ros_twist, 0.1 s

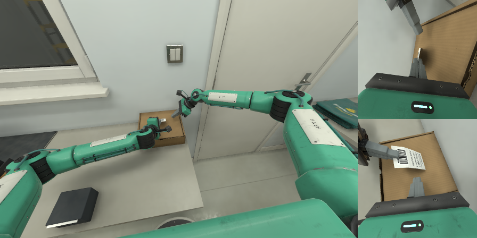R 704 -64 141, 13 68 -72, 99 -9 9, 0. L 657 27 148, 88 -26 -39, -41 0 -91, 0. Base. Camera 138 -13 647, 72 -11 -69, -15 -99 0

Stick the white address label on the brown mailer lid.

right_twist: {linear: {x: 0.030, y: 0.043, z: 0.002}, angular: {x: 0.00, y: 0.00, z: 0.00}}
right_gripper: {position: 0.003}
left_twist: {linear: {x: -0.008, y: -0.001, z: -0.031}, angular: {x: 0.00, y: 0.00, z: 0.00}}
left_gripper: {position: 0.001}
cmd_vel: {linear: {x: 0.000, y: 0.000}, angular: {z: 0.00}}
